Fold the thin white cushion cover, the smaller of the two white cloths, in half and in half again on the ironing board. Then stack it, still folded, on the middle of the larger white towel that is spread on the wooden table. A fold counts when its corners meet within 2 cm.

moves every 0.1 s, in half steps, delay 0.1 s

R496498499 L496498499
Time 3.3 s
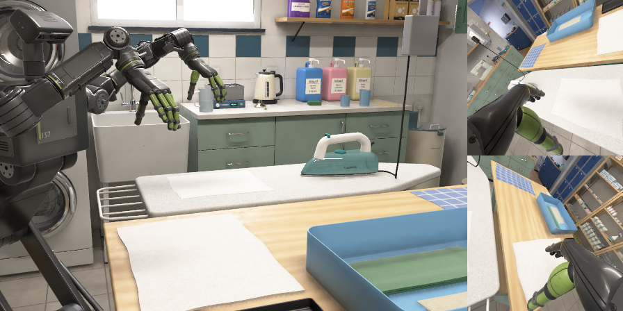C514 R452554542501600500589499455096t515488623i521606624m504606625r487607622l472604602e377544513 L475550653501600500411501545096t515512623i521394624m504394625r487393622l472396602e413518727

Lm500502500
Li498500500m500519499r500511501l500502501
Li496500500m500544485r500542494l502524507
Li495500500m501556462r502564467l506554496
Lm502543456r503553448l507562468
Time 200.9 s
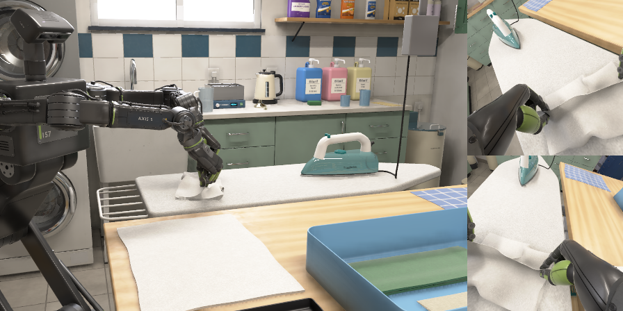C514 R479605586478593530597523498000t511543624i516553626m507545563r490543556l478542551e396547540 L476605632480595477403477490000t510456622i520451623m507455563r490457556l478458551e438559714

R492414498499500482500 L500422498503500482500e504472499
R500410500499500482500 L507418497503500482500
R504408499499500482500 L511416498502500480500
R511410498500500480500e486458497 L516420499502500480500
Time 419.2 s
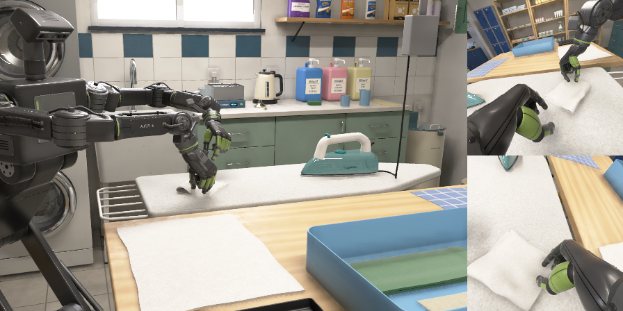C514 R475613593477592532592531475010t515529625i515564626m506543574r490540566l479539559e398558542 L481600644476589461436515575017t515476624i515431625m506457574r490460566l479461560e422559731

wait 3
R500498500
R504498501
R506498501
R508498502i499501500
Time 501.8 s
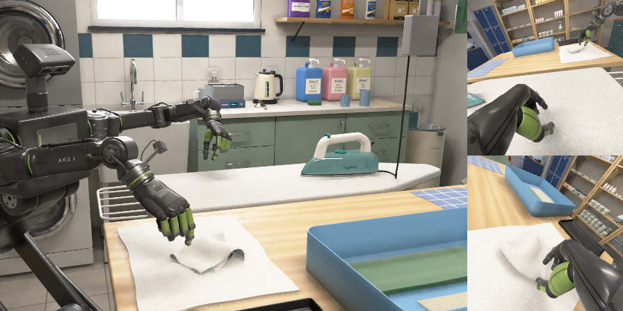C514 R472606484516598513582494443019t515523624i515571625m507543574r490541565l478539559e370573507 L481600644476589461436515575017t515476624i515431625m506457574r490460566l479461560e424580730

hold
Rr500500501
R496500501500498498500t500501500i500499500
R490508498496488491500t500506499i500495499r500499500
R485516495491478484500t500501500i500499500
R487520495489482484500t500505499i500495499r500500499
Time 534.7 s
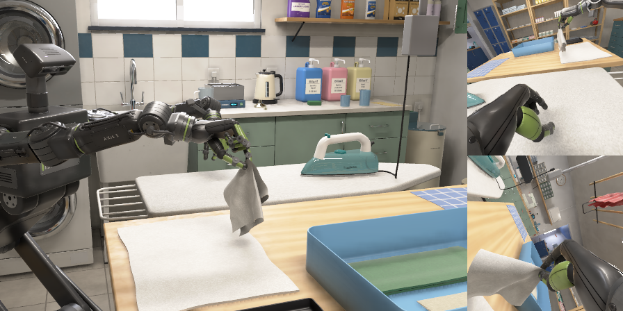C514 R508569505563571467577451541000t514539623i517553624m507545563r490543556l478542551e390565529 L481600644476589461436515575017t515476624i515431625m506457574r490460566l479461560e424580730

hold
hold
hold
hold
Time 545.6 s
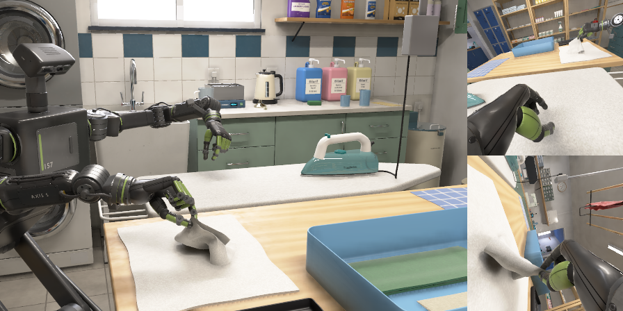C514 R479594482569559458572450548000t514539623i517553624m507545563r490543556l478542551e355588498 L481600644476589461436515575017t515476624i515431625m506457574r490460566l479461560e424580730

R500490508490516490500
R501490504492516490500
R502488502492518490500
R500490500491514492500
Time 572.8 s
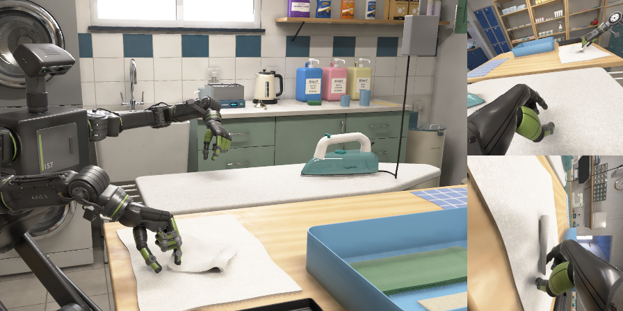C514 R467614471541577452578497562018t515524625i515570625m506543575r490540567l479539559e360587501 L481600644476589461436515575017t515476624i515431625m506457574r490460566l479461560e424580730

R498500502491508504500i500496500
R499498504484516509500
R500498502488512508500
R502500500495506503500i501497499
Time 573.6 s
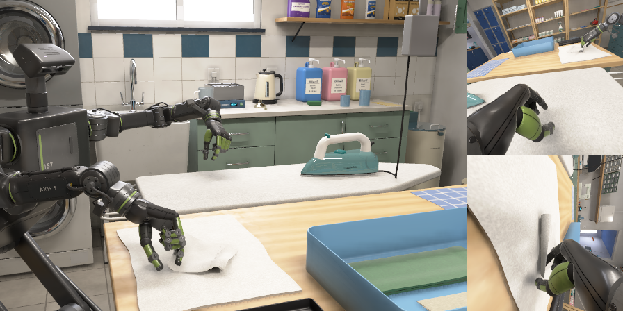C514 R469613471533575443583505555016t515524625i516565624m506543575r490540567l479539559e362585501 L481600644476589461436515575017t515476624i515431625m506457574r490460566l479461560e424580730

Ri499503501e506492501
Rt500500499i499504501
hold
Ri500504501
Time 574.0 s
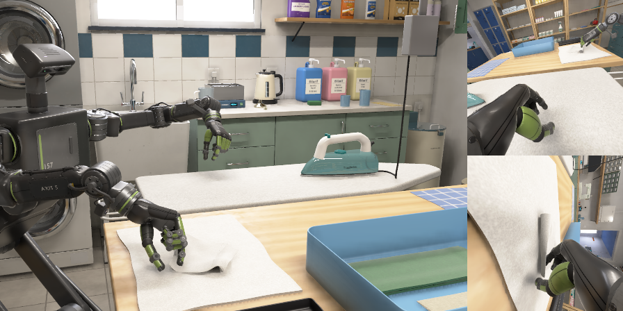C514 R469613471533575443583505555016t515524625i515567625m506543575r490540567l479539559e363584502 L481600644476589461436515575017t515476624i515431625m506457574r490460566l479461560e424580730

Ri500504501
R500500500i500505501
R502500498
R506500499
R510500500
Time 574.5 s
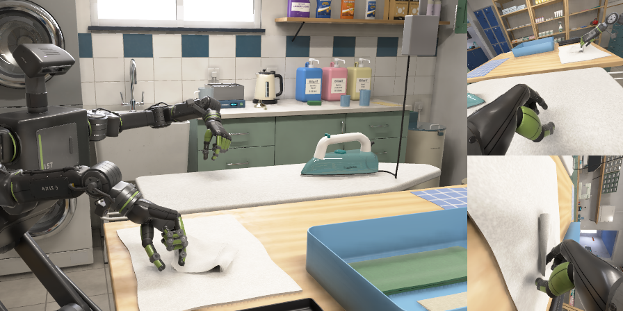C514 R470613471533575443583505555017t515524624i515568625m506543575r490540567l479539559e363584502 L481600644476589461436515575017t515476624i515431625m506457574r490460566l479461560e424580730

R510500500i499504500
R510500500
R508500500
R504500499i500504501
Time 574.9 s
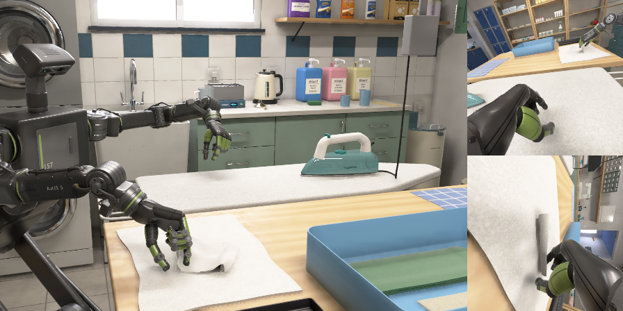C514 R472613471533575443583505555018t515524624i515570625m506543575r490540567l479539559e366584504 L481600644476589461436515575017t515476624i515431625m506457574r490460566l479461560e424580730

hold
Ri500503501
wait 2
Ri500502500
R498500500i500501500
R492500500
R487500502
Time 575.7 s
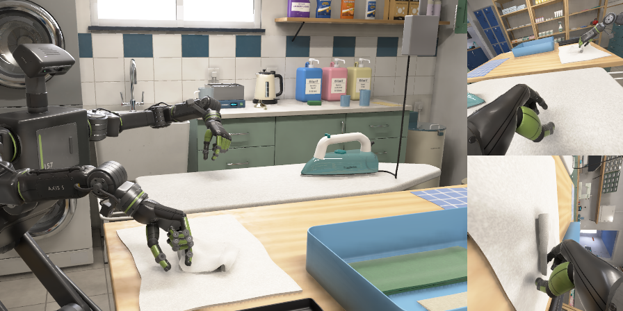C514 R472613471533575443583505555018t515524624i515570625m506543575r490540567l479539559e367584504 L481600644476589461436515575017t515476624i515431625m506457574r490460566l479461560e424580730

R483500503
R481500503i501499500
R481500503
R482500501i501497500
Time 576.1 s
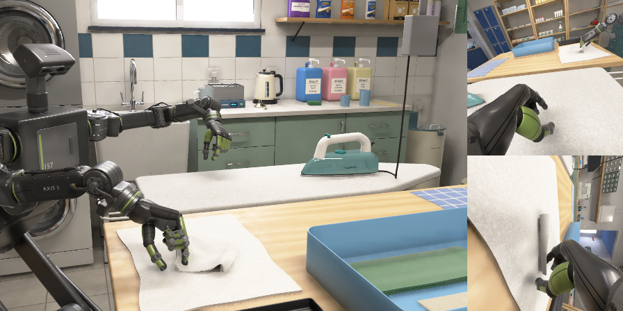C514 R470613471533575443583505555019t515524624i514572626m506543575r490540567l479539559e363584502 L481600644476589461436515575017t515476624i515431625m506457574r490460566l479461560e424580730

R486500499
R490498498i501496500
R494496499
R496494499i501496500
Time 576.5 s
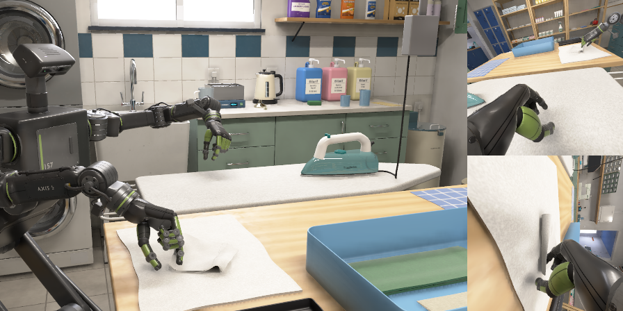C514 R467613471533575443583505555019t515524624i515571626m506543575r490540567l479539559e360585500 L481600644476589461436515575017t515476624i515431625m506457574r490460566l479461560e424580730

hold
hold
Ri500498499
hold
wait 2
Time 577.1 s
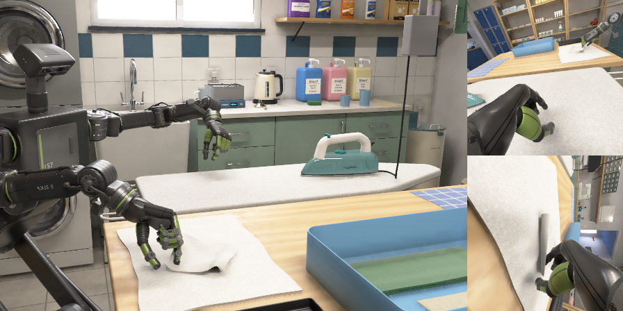C514 R467613471533575443583505555017t515524624i516567625m506543575r490540567l479539559e360584500 L481600644476589461436515575017t515476624i515431625m506457574r490460566l479461560e424580730

hold
R500496500i499501500
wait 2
Ri500501500
hold
R500498500
R504498499
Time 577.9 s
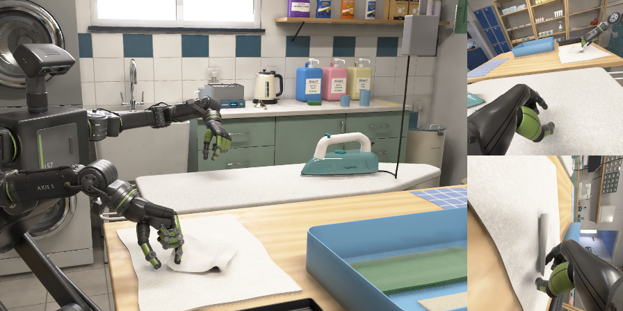C514 R467613471533575443583505555017t515524624i515569625m506543575r490540567l479539559e360584501 L481600644476589461436515575017t515476624i515431625m506457574r490460566l479461560e424580730

R508498500
R508498500
R510498500
R511496498
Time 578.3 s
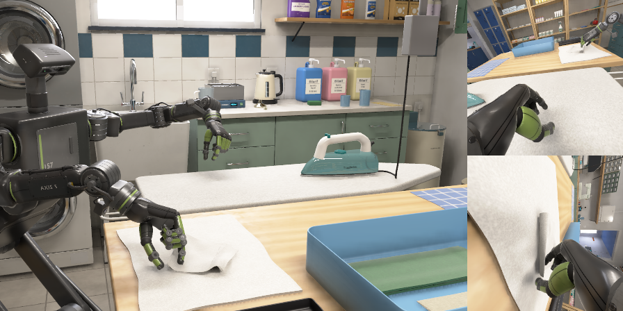C514 R469613471533575443583505555017t515524624i515569625m506543575r490540567l479539559e363584502 L481600644476589461436515575017t515476624i515431625m506457574r490460566l479461560e424580730

R511498498
R511498498
R511498498
R507498497
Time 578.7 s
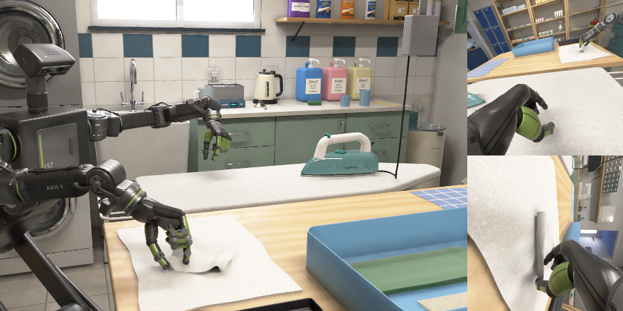C514 R472613471533575443583505555017t515524624i515569625m506543575r490540567l479539559e366584504 L481600644476589461436515575017t515476624i515431625m506457574r490460566l479461560e424580730

R502498500
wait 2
R498498500
hold
R493498497505496497500
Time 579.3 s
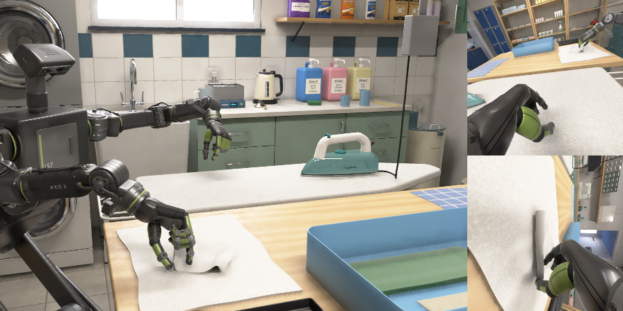C514 R473613471533575443583505555017t515524624i515569625m506543575r490540567l479539559e368583505 L481600644476589461436515575017t515476624i515431625m506457574r490460566l479461560e424580730

R485498495509494494500
R483500495512492492500
R486502497512492492500
R492502498507496495500
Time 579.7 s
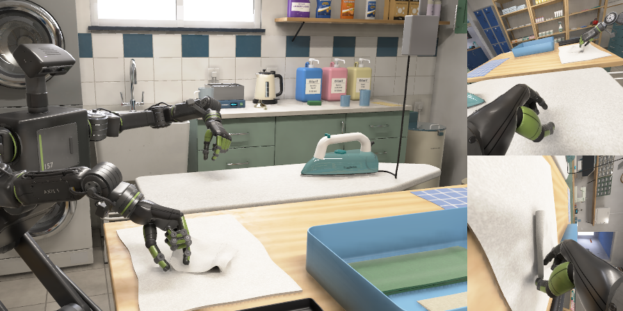C514 R472613470538577449581499559017t515524624i515569625m506543575r490540567l479539559e365585503 L481600644476589461436515575017t515476624i515431625m506457574r490460566l479461560e424580730

Rt500502500i500499500
R500498502t500504499i500496499m500500499r500500499
R500498502t500502500i500498500
R502498502500500498500t500503500i500497500
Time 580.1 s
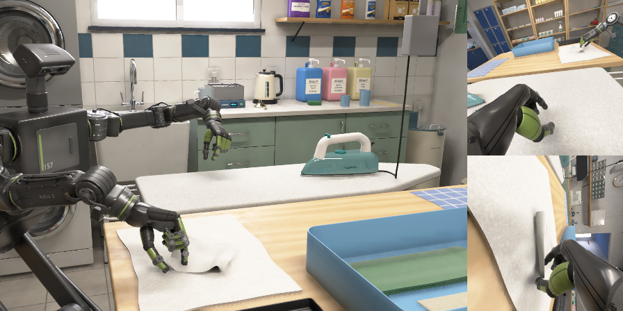C514 R471613470541578452580496560015t515525624i515568625m506543574r490540566l479539559e364586503 L481600644476589461436515575017t515476624i515431625m506457574r490460566l479461560e424580730

R502498502t501512497i501488497m500500498r500501498l500500498
R502498502t502522494i503479493m500500497r500500497
R502498502502500498500t503523493i504478492m500500497l501500497
R502498502t502516494m500500497r500500497
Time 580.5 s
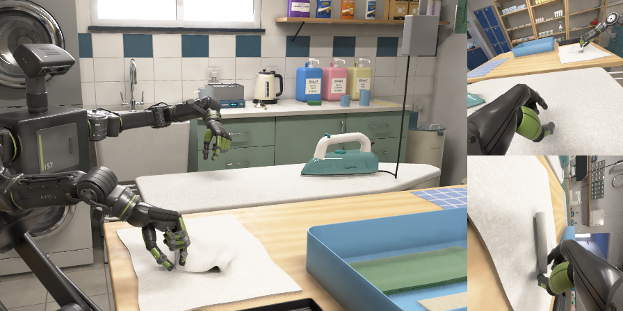C514 R472613471541577452580495560000t516536622i516556622m506543572r490540564l479539558e365586503 L481600644476589461436515575017t515476624i515431625m506457574r490460566l479461560e424580730

R500498502t502515495i502487495m500500497r500500497l501501498
R500498502500500498500m500500497l500500498
Rt501514495m500500497r500500497l500500498
Rt502512496i502489496m500500497l500500498
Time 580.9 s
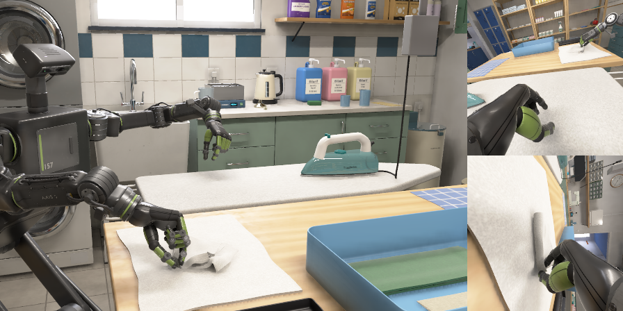C514 R473613471542577453580493560000t515539622i517554622m506543568r491540561l479540555e365587504 L481600644476589461436515575017t515476624i515431625m506457574r490460566l479461560e424580730

Rt501508498i501492498m500500497r500500497l500501498
Ri501493498m500500497r499501498l500501498
Rt502516494i503485494m500501498
Rt502520492i503482492m500501498r500501499l500501499
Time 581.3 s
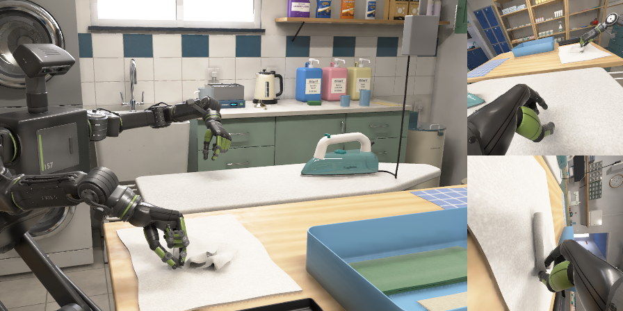C514 R473613471542577453580493560000t515539623i517554623m507544564r490540558l479540552e365587503 L481600644476589461436515575017t515476624i515431625m506457574r490460566l479461560e424580730

R498492502r500501499
R498484502502500498500i501481491l500501499
R498476502505498495500t501520491r500501499
R500468502505500493500r500501499
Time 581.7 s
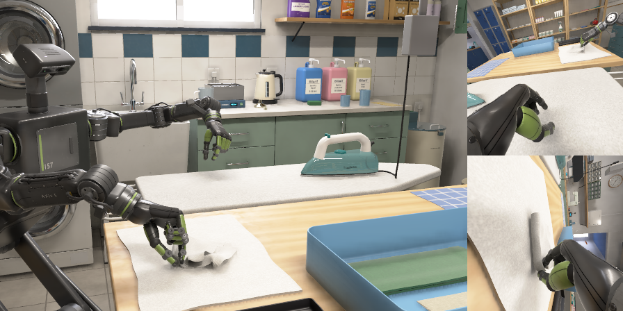C514 R473611472543577454580492560000t516539623i519554624m507545563r490541557l478541551e365586503 L481600644476589461436515575017t515476624i515431625m506457574r490460566l479461560e424580730

R501462504505500493500
R505452507504500491500r499501499
R512446512504500489500
R515438517504500489500e507476503
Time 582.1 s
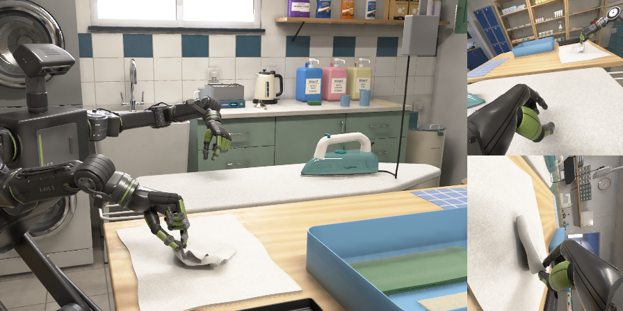C514 R474603473548576457579485560000t515540623i518554624m507545563r490542556l478542551e365584503 L481600644476589461436515575017t515476624i515431625m506457574r490460566l479461560e424580730

R520434522504500489500t503520491e513470507
R523432527504500489500
R527432532504502489500
R527436532504502491500
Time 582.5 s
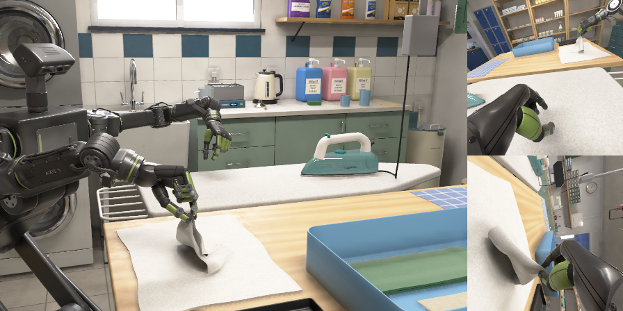C514 R480589478554573459577476559000t515540623i518554624m507545563r490543556l478542551e368579505 L481600644476589461436515575017t515476624i515431625m506457574r490460566l479461560e424580730

R528436536504500491500
R529436538502500490500
R527442540500502492500
R525448539500502492500
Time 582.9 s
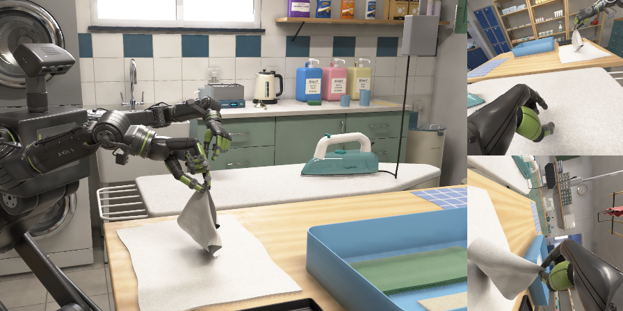C514 R486576486559571460576470558000t515540623i518554624m507545563r490543556l478542551e373573509 L481600644476589461436515575017t515476624i515431625m506457574r490460566l479461560e424580730

R523450537500502492500
R520456532499502494500
R517462528499500494500
R514472523501500494500i503481491
